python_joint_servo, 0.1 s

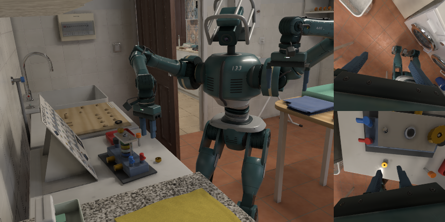R joints 116 24 -123 78 -61 75 52, 543 -150 975, 1 0 -100, -15 -99 0, 40. L joints -1 126 29 114 134 -96 36, 319 313 1157, 0 0 -100, 0 -100 0, 110. Torso joints 355. Base. Camera 1408 499 1411, -80 -52 -30, -53 85 -5
right.servo_j([2.026, 0.415, -2.146, 1.355, -1.072, 1.314, 0.901])
right.gripper.move(0.040)
left.servo_j([-0.014, 2.194, 0.500, 1.985, 2.333, -1.681, 0.628])
left.gripper.move(0.110)
torso.move(0.355)
base.move(0.000, 0.000, 0.000)

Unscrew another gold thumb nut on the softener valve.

right.servo_j([2.078, 0.422, -2.187, 1.311, -1.010, 1.345, 1.301])
